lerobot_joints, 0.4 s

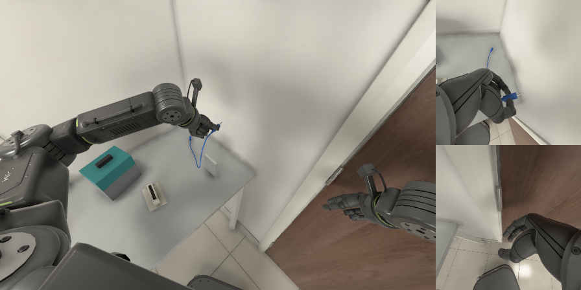R joints 78 75 -88 141 60 -73 129, 398 -199 225, 3 58 -81, 64 -64 -43, 24, tips 13 21 104, 20 58 105, 5 57 105, -8 34 55, -18 32 50. L joints 63 59 -60 123 63 -73 142, 519 151 291, 30 -78 -54, -46 -62 63, 2, tips 13 -28 91, 16 -46 92, 5 -38 53, -9 -36 47, -18 -35 43. Torso joints 810. Base. Head 18 47. Camera 129 24 660, 65 21 -73, 30 -95 0
{"right_j1.pos": 78.3, "right_j2.pos": 75.1, "right_j3.pos": -88.2, "right_j4.pos": 141.0, "right_j5.pos": 59.7, "right_j6.pos": -72.8, "right_j7.pos": 128.8, "right_grip.pos": 30, "right_thumb_x.pos": 12.6, "right_thumb_y.pos": 21.0, "right_thumb_z.pos": 104.2, "right_index_x.pos": 20.0, "right_index_y.pos": 57.7, "right_index_z.pos": 105.0, "right_middle_x.pos": 5.0, "right_middle_y.pos": 57.3, "right_middle_z.pos": 105.0, "right_ring_x.pos": -8.4, "right_ring_y.pos": 33.6, "right_ring_z.pos": 55.1, "right_little_x.pos": -17.6, "right_little_y.pos": 32.4, "right_little_z.pos": 49.7, "left_j1.pos": 63.4, "left_j2.pos": 59.0, "left_j3.pos": -60.1, "left_j4.pos": 122.7, "left_j5.pos": 62.6, "left_j6.pos": -72.9, "left_j7.pos": 142.2, "left_grip.pos": 2, "left_thumb_x.pos": 12.7, "left_thumb_y.pos": -27.5, "left_thumb_z.pos": 90.6, "left_index_x.pos": 15.8, "left_index_y.pos": -46.5, "left_index_z.pos": 92.1, "left_middle_x.pos": 5.4, "left_middle_y.pos": -37.8, "left_middle_z.pos": 52.6, "left_ring_x.pos": -8.8, "left_ring_y.pos": -35.8, "left_ring_z.pos": 46.9, "left_little_x.pos": -18.4, "left_little_y.pos": -35.1, "left_little_z.pos": 42.8, "t1.pos": 810.2, "forward.pos": 0.0, "left.pos": 0.0, "turn_left.pos": 0.0, "pan.pos": 17.7, "tilt.pos": 47.0}

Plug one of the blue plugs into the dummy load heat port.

{"right_j1.pos": 78.4, "right_j2.pos": 75.0, "right_j3.pos": -88.1, "right_j4.pos": 141.6, "right_j5.pos": 59.5, "right_j6.pos": -73.2, "right_j7.pos": 129.3, "right_grip.pos": 30, "right_thumb_x.pos": 12.8, "right_thumb_y.pos": 21.7, "right_thumb_z.pos": 104.2, "right_index_x.pos": 20.0, "right_index_y.pos": 57.3, "right_index_z.pos": 105.0, "right_middle_x.pos": 4.9, "right_middle_y.pos": 56.9, "right_middle_z.pos": 104.9, "right_ring_x.pos": -9.2, "right_ring_y.pos": 33.9, "right_ring_z.pos": 55.6, "right_little_x.pos": -17.3, "right_little_y.pos": 32.4, "right_little_z.pos": 49.7, "left_j1.pos": 63.3, "left_j2.pos": 59.6, "left_j3.pos": -59.9, "left_j4.pos": 123.2, "left_j5.pos": 62.7, "left_j6.pos": -72.7, "left_j7.pos": 142.3, "left_grip.pos": 0, "left_thumb_x.pos": 14.1, "left_thumb_y.pos": -34.1, "left_thumb_z.pos": 87.6, "left_index_x.pos": 16.8, "left_index_y.pos": -40.4, "left_index_z.pos": 88.8, "left_middle_x.pos": 5.5, "left_middle_y.pos": -37.8, "left_middle_z.pos": 52.5, "left_ring_x.pos": -9.0, "left_ring_y.pos": -36.0, "left_ring_z.pos": 46.6, "left_little_x.pos": -18.1, "left_little_y.pos": -35.1, "left_little_z.pos": 42.8, "t1.pos": 810.2, "forward.pos": -7.5, "left.pos": 3.7, "turn_left.pos": 2.3, "pan.pos": 17.7, "tilt.pos": 47.0}
